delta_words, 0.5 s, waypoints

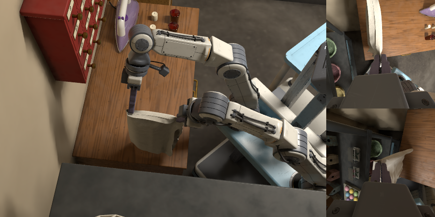R -76 1024 489, -14 88 -46, 7 47 88, 2. L 77 1025 458, -28 92 28, 14 -25 96, 3. Camera 1440, 2 90 43, 100 -2 0

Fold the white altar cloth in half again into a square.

R near 6 tipnear 1 close 2 L near 8 tipnear 1 tipleft 1 open 1
